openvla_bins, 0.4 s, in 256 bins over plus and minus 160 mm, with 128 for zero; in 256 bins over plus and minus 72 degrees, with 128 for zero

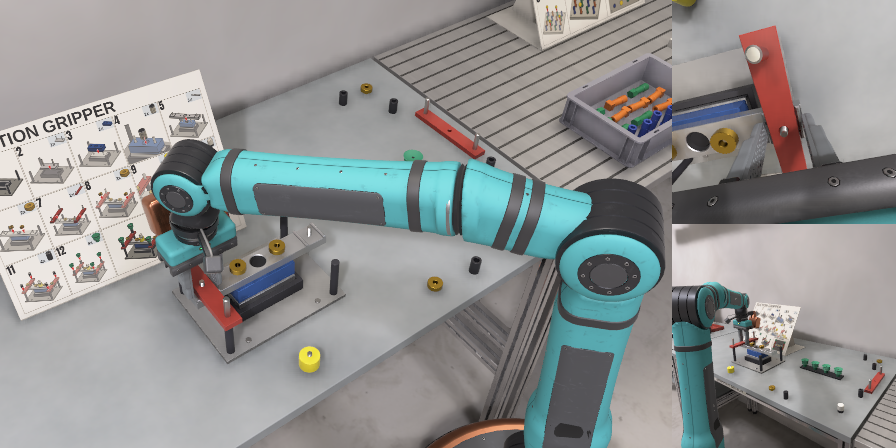R -211 93 1194, -5 70 72, -79 41 -45, 40. Base. Camera 1031, 4 -70 -72

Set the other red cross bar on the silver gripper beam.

148 94 124 128 128 128 92 128 128 128
